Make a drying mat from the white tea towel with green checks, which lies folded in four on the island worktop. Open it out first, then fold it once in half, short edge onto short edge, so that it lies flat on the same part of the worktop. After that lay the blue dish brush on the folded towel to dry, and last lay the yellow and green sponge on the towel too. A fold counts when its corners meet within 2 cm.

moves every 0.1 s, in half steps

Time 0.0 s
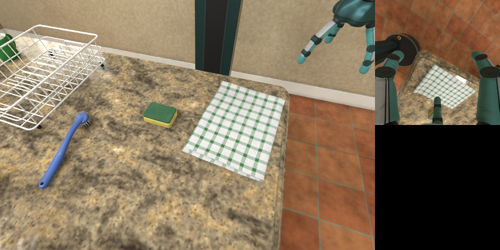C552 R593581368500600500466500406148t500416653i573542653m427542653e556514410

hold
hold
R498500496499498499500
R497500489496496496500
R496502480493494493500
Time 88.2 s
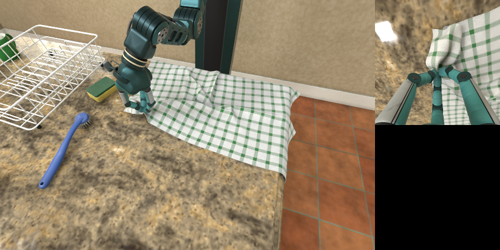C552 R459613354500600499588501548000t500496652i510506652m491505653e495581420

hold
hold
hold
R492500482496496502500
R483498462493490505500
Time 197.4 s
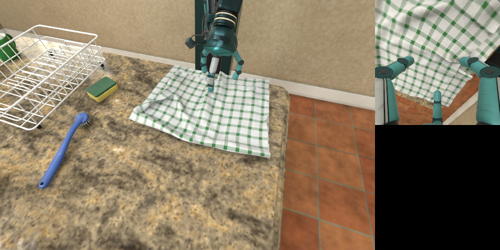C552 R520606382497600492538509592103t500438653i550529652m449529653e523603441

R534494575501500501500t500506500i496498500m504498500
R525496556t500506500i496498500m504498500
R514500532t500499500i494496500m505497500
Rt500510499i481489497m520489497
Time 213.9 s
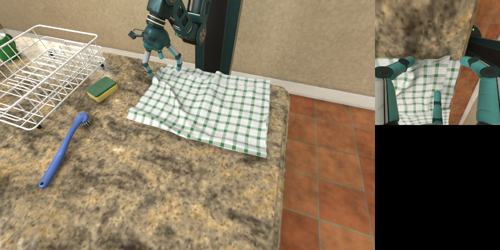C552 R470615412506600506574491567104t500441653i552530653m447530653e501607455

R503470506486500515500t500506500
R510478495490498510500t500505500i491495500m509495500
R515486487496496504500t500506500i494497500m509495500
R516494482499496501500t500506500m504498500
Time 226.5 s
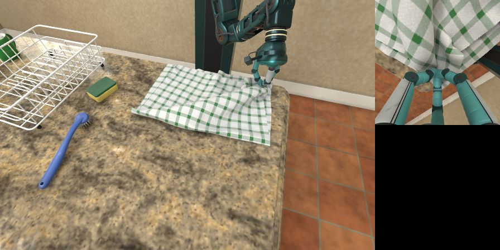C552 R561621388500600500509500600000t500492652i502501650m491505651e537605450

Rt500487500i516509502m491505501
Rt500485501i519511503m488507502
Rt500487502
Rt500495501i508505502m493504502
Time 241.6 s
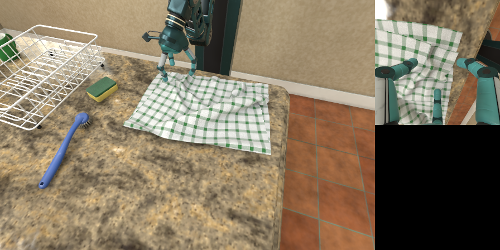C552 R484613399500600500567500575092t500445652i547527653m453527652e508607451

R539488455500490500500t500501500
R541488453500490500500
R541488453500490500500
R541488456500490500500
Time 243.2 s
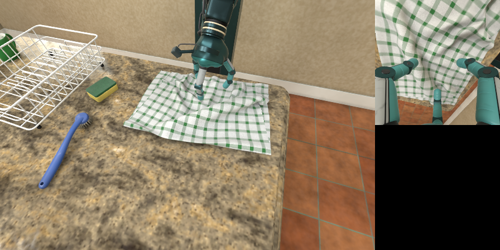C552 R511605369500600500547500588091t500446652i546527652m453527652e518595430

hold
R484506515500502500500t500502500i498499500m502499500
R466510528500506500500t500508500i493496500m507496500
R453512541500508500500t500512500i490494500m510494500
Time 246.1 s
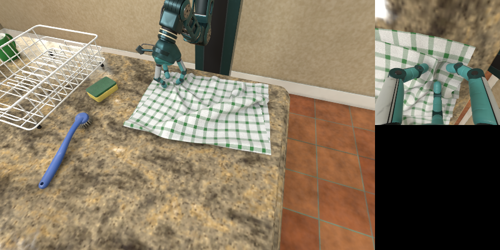C552 R477623397500600500563500577044t500470653i526515652m474515653e507609456

hold
Rt500506500i496498500m505497500
hold
Rt500506500i496498500
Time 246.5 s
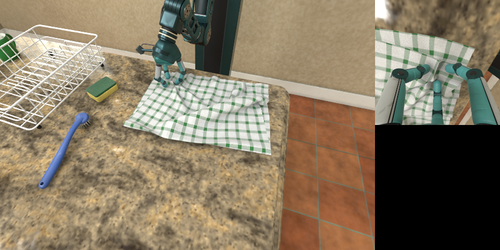C552 R477623397500600500563500577036t500474653i523513652m477513653e507609456

Rt500506500i496498500m505497500
Rt500506500i496498500m505497500
Rt500506500i496498500m505497500
Rt500506500i496498500m505497500
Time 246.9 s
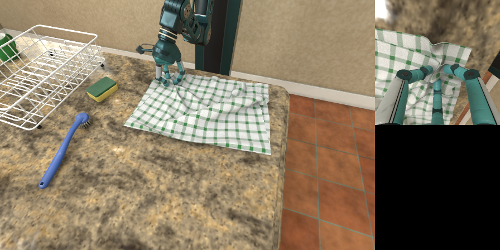C552 R477622397500600500563500577027t500480653i520511652m481511653e507609456

Rt500506500i496498500m505497500
Rt500506499i496498500m505497499
Rt500506499i496497500m506497499
Rt500506500i495497500m505497500
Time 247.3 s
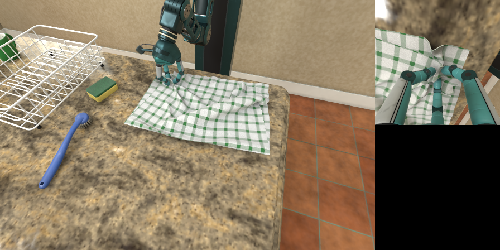C552 R477623397500600500563500577014t500487652i516509653m487508653e507609456

Rt500505500m505497500
Rt500505500i495497500m505497500
Rt500507499i494497499m506496499
Rt500503499m502499499
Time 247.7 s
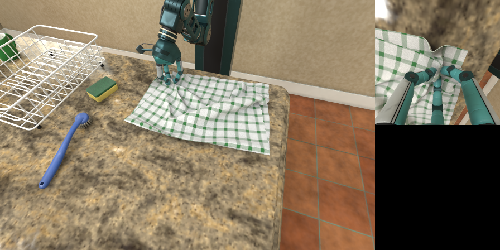C552 R477622397500600499563500577010t500490654i514508654m488507654e507609456

Rt500509496i490494495m511494494
Rt500520488i476486484m525486483
Rt500529480i466480472m536479470
Rt500532478i464479469m537478467
Rt500531478
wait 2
R494492500499504501500
R492480500494508503500
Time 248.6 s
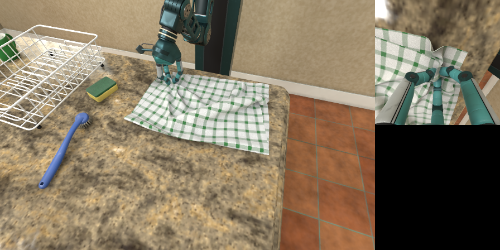C552 R477622397500600499564501577006t500492653i511506652m490506653e507609456

R489470498493510505500
R489466498493510505500
R491466498492508503500
R493470499493508502500
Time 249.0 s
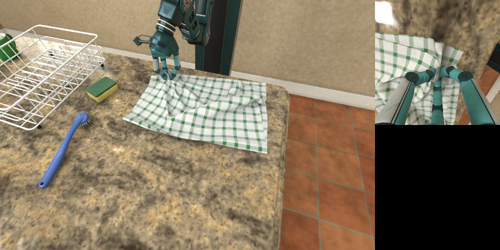C552 R475615397497600494569506572005t500492653i511506652m490506653e506608454

R496482499496506502500
hold
R500498500
hold
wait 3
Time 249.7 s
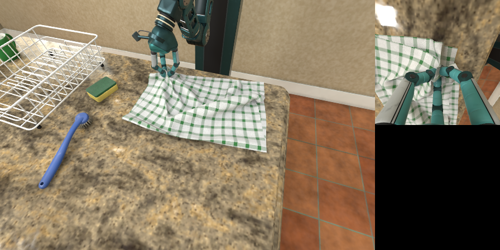C552 R474613396496600492571508570005t500492653i511506652m490506653e505607453

R502514507506498497500
R505528515510496495500
R505536521513496495500
R505534518510496495500
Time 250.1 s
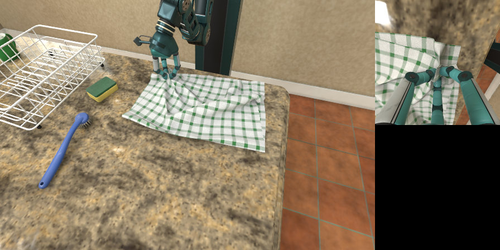C552 R475618400499600499569502572005t500492653i511506652m490506653e506608455

R503530514506498497500
R503526508t500530479m536479468
R502516504t500519487i475486481m526485479
Rt500497496i496497494m504497493
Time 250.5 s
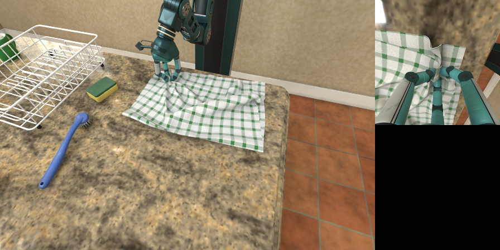C552 R475622401500600500569500573006t500491652i511507652m490506653e507609458

Rt500482500i511507500m488507499
Rt500479500i514508500m485509500
Rt500481502i516509502m483510502
Rt500492501i508504501m492505501
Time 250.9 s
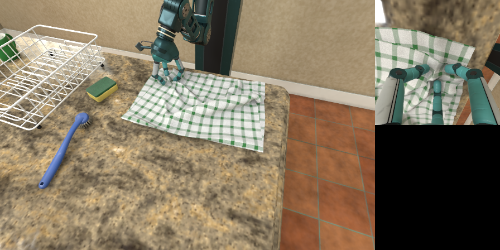C552 R475623401500600500569500573041t500471652i524514652m475514652e507610458

Rt500497501i504502501m498501501
Ri501500500m501499500
Rt500507498i492495497m508495497
Rt500512496i485491494m515492494
Rt500513496i485491494m515492494
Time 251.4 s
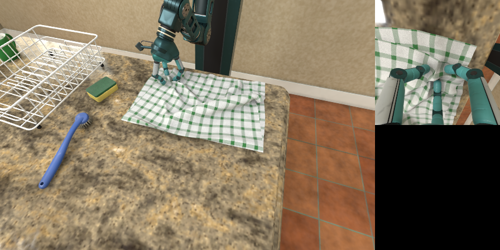C552 R475623401500600500569500573029t500476651i519511650m481511650e507610458

Rt500496502i505503503m494503503
Ri511506505
Ri512507505m487507505
Ri505503501m495503501
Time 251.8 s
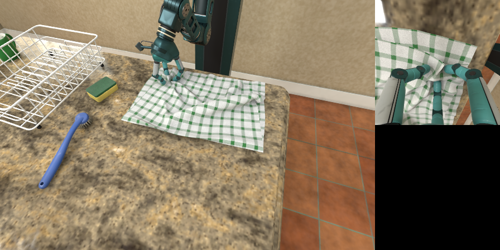C552 R475623401500600500569500573037t500473652i523513652m477513652e507610458

Rt500498500
R500486500i501501500
R500466497t500498500i502501501m499501500
R502452489500498500500t500493500i506503500m494503500
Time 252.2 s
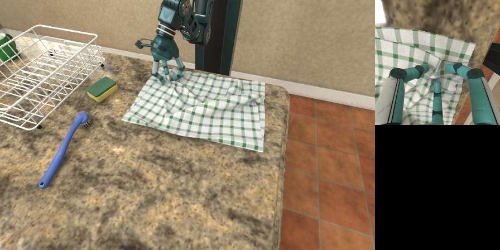C552 R475620401500600500569500573041t500471652i525514652m475514652e506609456

R508452480t500488500i510506500m490506500
R517464470500496500500t500485500i514508500m486508500
R524480462500494500500t500483500i515509500m484509500
R529492456500492500500t500483500i516509500m484509500
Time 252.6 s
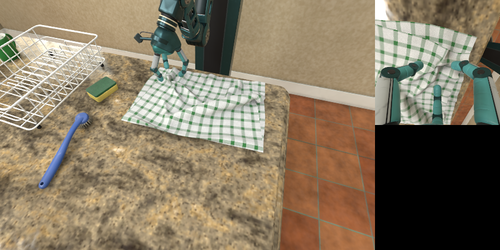C552 R478612395500600500566500575072t500455653i538522653m462522653e505605448

R531494455500492500500t500482500i516509500m484509500
R531494455500492500500t500487500i512507500m488507500
R529496456500492500500
R529496456500492500500
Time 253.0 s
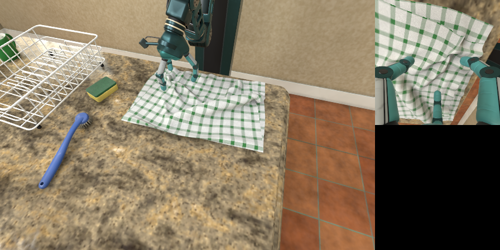C552 R485611386500600500562500578108t500437653i553531653m446531653e507603442

R529494456500492500500
R529494456499492499500
R531496455499492499500
R531496455500492500500
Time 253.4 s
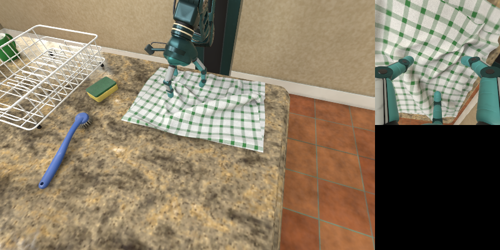C552 R491610377500600500557500582109t500437653i554531653m446531653e509600437

R531494458500492500500
R531494458499492499500
R529494456499492499500
R529496456500492500500
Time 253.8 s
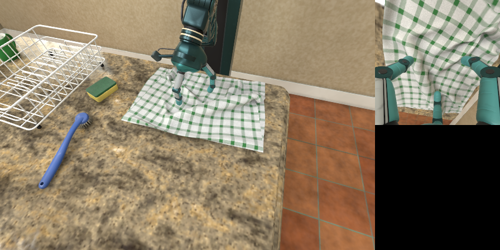C552 R497609368500600501553499585109t500437653i554531653m446531653e512596431

R529494456499492501500
R528496458499492501500
R525496461499494499500
R519496474499496499500
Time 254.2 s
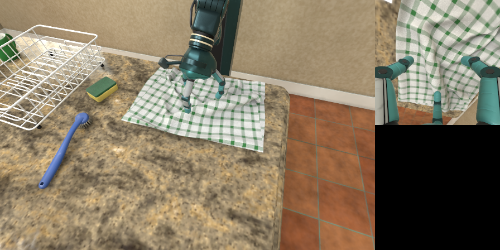C552 R503608360500600501548500588110t500437653i554531653m446531653e514592426

hold
R501498499
hold
R500500500
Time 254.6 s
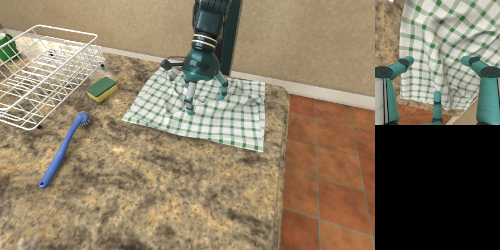C552 R504608358500600500548500588110t500437653i554531653m446531653e515591425

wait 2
R499506501500496500500t500495500i505503500m495503500
R496514504499492501500t500489500i510506500m490506500
R496518507497490500500t500487500i514508500m486508500
R496520507497488500500t500487501i514508500m486508500
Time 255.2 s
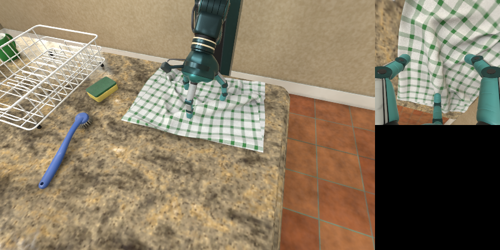C552 R504610359500600499544501590125t500429653i561535653m439535653e515593427

R496520507497488500500
R495520506497488503500t500492500
R496520504497490503500t500495499
R497522503499494501500t500498499
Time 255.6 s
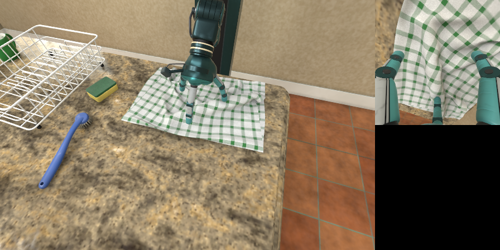C552 R503614360499600497536503593148t500415653i573542653m427542653e514596431

R500524503
R499524501500498500500
R500526500
R500524500
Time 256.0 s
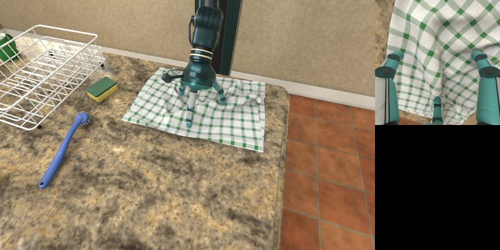C552 R502619360499600497534503594148t500416653i573542653m427542653e514598434

R500522500
R500522500
R505516513
R514508529
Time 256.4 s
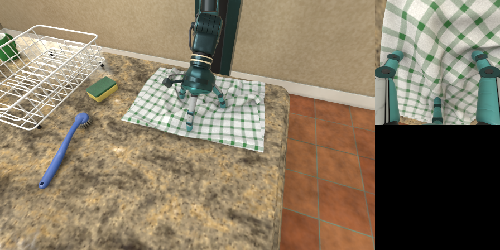C552 R503623361499600497534503594148t500416653i573542653m426542652e514599436

R521508542
R524508547
R526508549
R526508549m501499500
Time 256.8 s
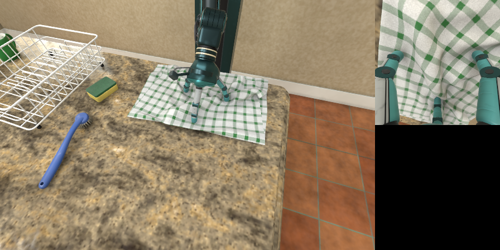C552 R507623369499600497534504594148t500416653i574543652m426543652e516603442

R526508549
R523508549
R523506549
R525506550m502499501
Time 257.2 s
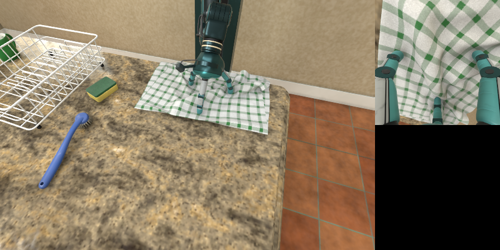C552 R512623378499600497534503594148t500416653i574543652m426542652e518607449

R526506549
R526506549i498499501
R523506546
R521508542i497498501
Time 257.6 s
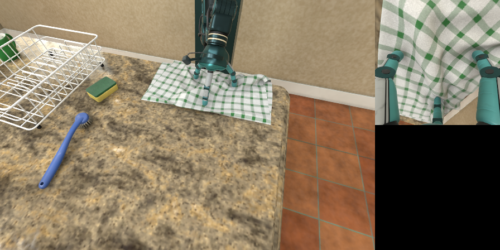C552 R516623388499600497534504594148t500416653i574543652m427542652e520609455

R515508531
hold
R503506506
hold
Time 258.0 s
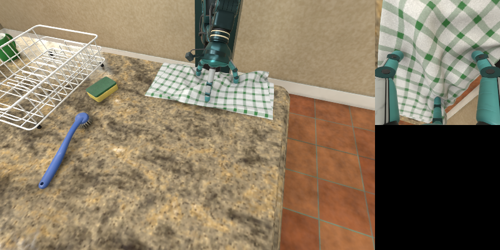C552 R518623391499600497534503594148t500416653i573542652m427542652e520610458

hold
hold
hold
Rm502499501
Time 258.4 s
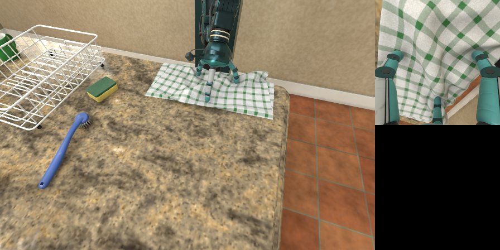C552 R518623391499600497534503594148t500416653i573542652m427542652e520610458

hold
hold
hold
hold
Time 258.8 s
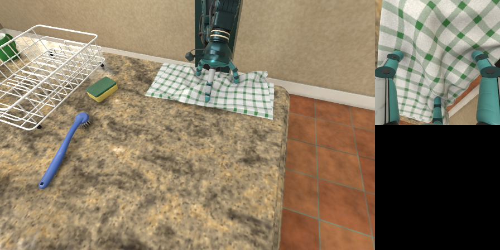C552 R518623391499600497534503594148t500416653i573542652m427542652e520610458

hold
hold
hold
hold
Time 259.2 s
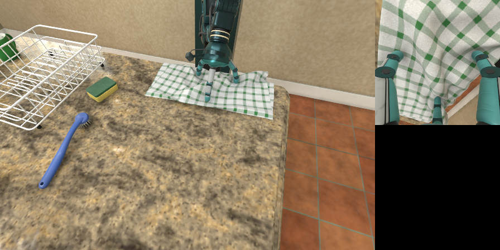C552 R518623391499600497534503594148t500416653i573542652m427542652e520610458

Rm501499502
hold
hold
hold
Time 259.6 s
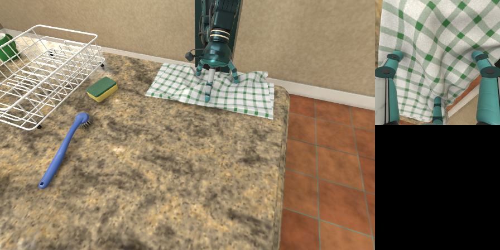C552 R518623392499600497534503594148t500416653i573542652m426543653e520610458

hold
Ri498499502m503499500
hold
hold
Ri497498501
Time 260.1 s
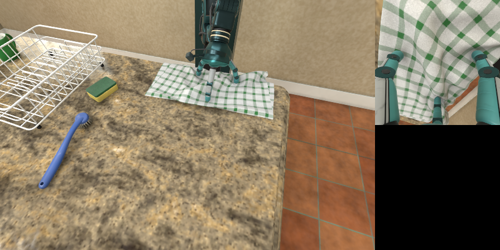C552 R519623392499600497534503594148t500416653i574542653m427542652e521610458

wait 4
Rm503498501
hold
hold
hold
R497506494
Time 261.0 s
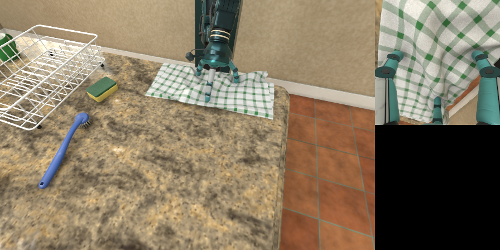C552 R518623392499600497534503594148t500416653i573542652m427542652e521610458

R494506486
R492506482
R494502480i496498501m504498502
R494486483
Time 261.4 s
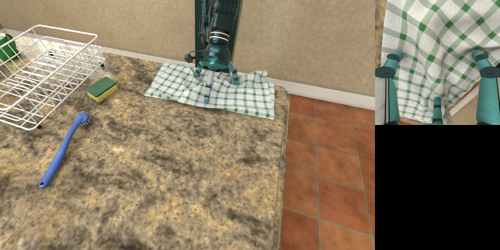C552 R517623389499600498534502594148t500416653i573542652m427542652e520609456

R494466483
R490450472i500500501m501500501
R486450457499498499500i502501499m498501499
R478468433500494500500i502501499
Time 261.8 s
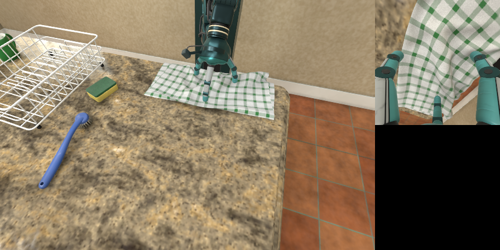C552 R515615383499600497534503594148t500416653i571541653m429541654e520606447

R470488415500494500500i502501499m498501499
R467500404500494500500
R468504408497494500500
R476518432497494500500
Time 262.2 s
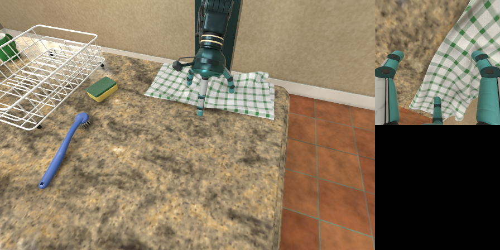C552 R509613365499600498530503595148t500416653i573542652m427542653e517598434

R486534457
R494540480
R498538493
R500532500
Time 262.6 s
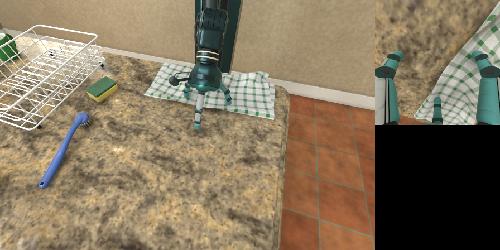C552 R507620359499600497528503596148t500416653i573542652m427542653e515598434

R500524503
R503514514
R508508527500502500500
R514506535500504500500
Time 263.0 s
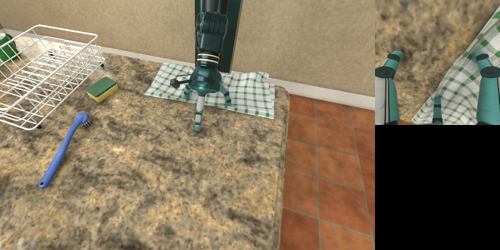C552 R508623361499600496529504596148t500416653i574543652m426542652e516600437

R516506536500504500500
R514506535500504500500i498499501
R513506536500504500500
R513506536500504500500
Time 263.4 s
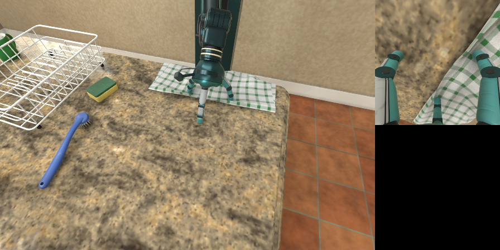C552 R510623367499600496531504595148t500416653i574543652m426542652e517603442

R513506536501504501500
R513506536501504501500i497498502
R513506533500504500500m501499501
R507506522
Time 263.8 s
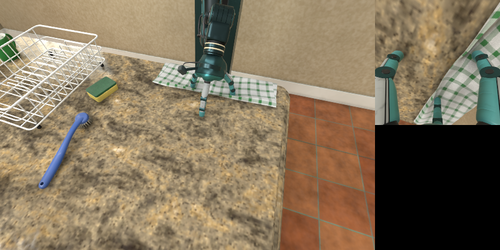C552 R513623375499600496534504594148t500416653i574542652m426543652e519606446

Rm502499501
hold
R501508501
hold
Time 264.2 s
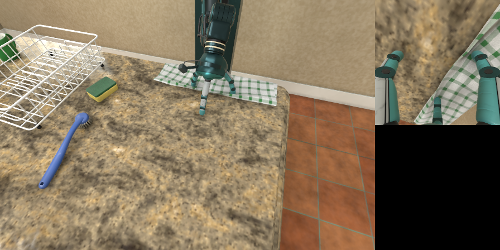C552 R513623376499600497534504594148t500416653i573542653m426543652e519606447

Rm503498501
hold
hold
Ri497498500
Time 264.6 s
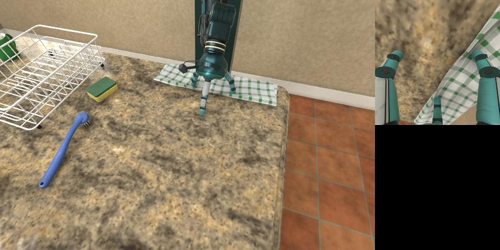C552 R513623376499600497534504594148t500416653i573542653m426542652e519606447

hold
hold
R501506501500500500500
Rm503498502
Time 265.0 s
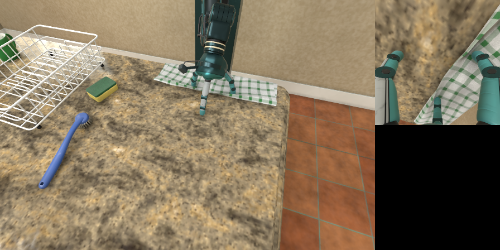C552 R513623376499600497535503594148t500416653i573542652m426542652e519606447

Ri497498502
hold
hold
Rm503498501
